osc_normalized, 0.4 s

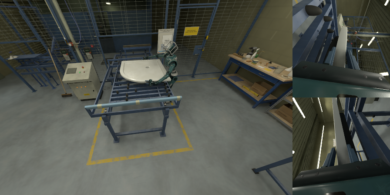R 637 -537 1007, 85 51 -10, 1 -21 -98, 36. L 646 524 1018, 85 -52 -9, -3 -21 98, 35. Base. Camera 793 2043 2012, -7 -74 -67, -99 12 -3

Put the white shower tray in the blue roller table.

[0.000, 0.000, 0.000, 0.000, 0.000, 0.000, 1.00, 0.000, 0.000, 0.000, 0.000, 0.000, 0.000, 1.00, 0.136, -0.021, 0.000]
